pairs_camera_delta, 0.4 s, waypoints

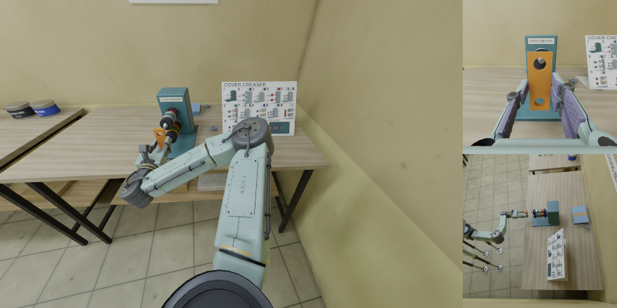R -286 -44 634, -7 -64 76, 100 -4 5, 39. Base. Head -12 40. Camera 509, 0 -76 -64

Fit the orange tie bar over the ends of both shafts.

position x=+2 y=-8 z=+8 rotation rx=+0.0 ry=+0.0 rz=+0.0 grip=-11
